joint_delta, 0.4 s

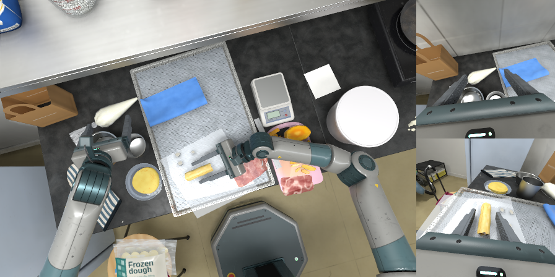R joints 61 15 -70 89 -82 50 -43, 573 200 27, -13 86 -50, 99 15 0, 60. L joints 101 59 -93 94 69 -60 -140, 789 426 203, 70 -1 -72, -2 -100 0, 110. Torso joints 655. Camera 588 154 965, 10 -2 -99, -25 -97 -1

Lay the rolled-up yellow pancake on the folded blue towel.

R497499499498499499496500 L516544511497549498423500
